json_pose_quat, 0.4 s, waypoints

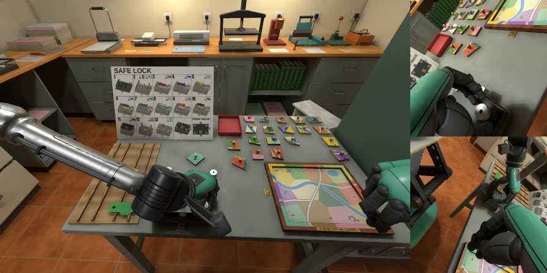R 296 -262 1003, 0 0 -100, -3 100 0, 0, tips 15 58 119, 22 45 123, 5 40 120, -10 42 57, -21 42 52. L 362 42 878, 0 1 -100, -90 44 0, 34, tips 15 -22 124, 24 -71 125, 7 -71 125, -10 -40 66, -22 -39 60. Base. Head 6 34. Camera 143 9 1305, 75 9 -66, 11 -99 -1
{"right": {"position": [0.296, -0.262, 1.003], "rotation": [0.001, -0.013, 1.000, -0.002], "gripper": 0.000, "thumb": [0.015, 0.058, 0.119], "index": [0.022, 0.045, 0.123], "middle": [0.005, 0.040, 0.120], "ring": [-0.010, 0.042, 0.057], "little": [-0.021, 0.042, 0.052]}, "left": {"position": [0.362, 0.042, 0.878], "rotation": [0.002, -0.530, 0.848, 0.003], "gripper": 0.034, "thumb": [0.015, -0.022, 0.124], "index": [0.024, -0.071, 0.125], "middle": [0.007, -0.071, 0.125], "ring": [-0.010, -0.040, 0.066], "little": [-0.022, -0.039, 0.060]}, "base": [0.000, 0.000, 0.000], "head": [0.110, 0.591]}

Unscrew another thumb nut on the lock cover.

{"right": {"rotation": [0.000, -0.014, 1.000, -0.002], "thumb": [0.017, 0.065, 0.115], "index": [0.021, 0.040, 0.121], "middle": [0.005, 0.041, 0.120], "ring": [-0.010, 0.043, 0.057], "little": [-0.021, 0.042, 0.051]}, "left": {"position": [0.363, 0.043, 0.877], "rotation": [-0.001, -0.264, 0.965, 0.001], "thumb": [0.015, -0.021, 0.124], "index": [0.024, -0.072, 0.126], "ring": [-0.010, -0.040, 0.065], "little": [-0.021, -0.039, 0.059]}}
